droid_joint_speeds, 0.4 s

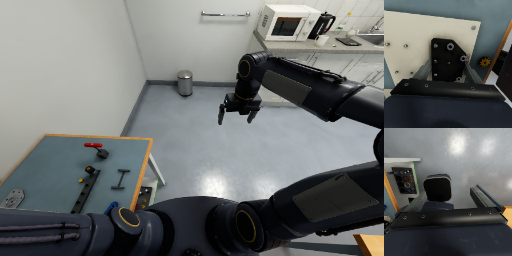R joints -4 7 13 96 -21 83 20, 394 -207 277, 0 0 -100, 0 -100 0, 110. L joints 45 -1 -67 140 17 23 -134, -16 409 31, 0 0 -100, -12 -99 0, 80. Torso joints 493. Base. Camera 47 -5 681, 62 -5 -78, -8 -100 0

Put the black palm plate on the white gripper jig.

[0.00, 0.00, 0.00, 0.00, 0.00, 0.00, 0.00, 0.00, -0.12, 0.19, -0.20, 0.00, 0.53, 0.02, -0.52, 0.37, 0.001, 0.000, 0.000, 0.000]
